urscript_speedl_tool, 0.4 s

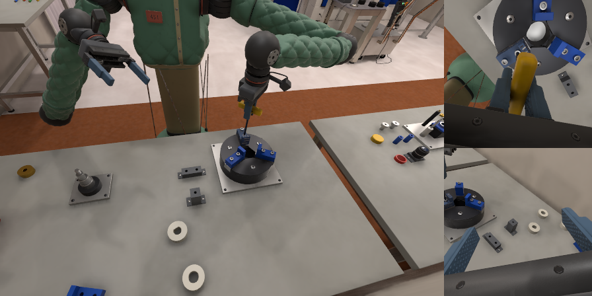R -231 307 489, 72 36 -59, -43 -44 -79, 110. L 117 432 523, 0 100 1, -54 1 -84, 17. Camera 648, 5 76 65, 100 -6 0

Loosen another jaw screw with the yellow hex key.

speedl(in_tool([0.000, 0.000, 0.000, 0.00, 0.00, 0.00]), a=5) # right
rq_move(0) # right
speedl(in_tool([0.000, -0.001, -0.002, -0.02, -0.01, -1.87]), a=5) # left
rq_move(255) # left
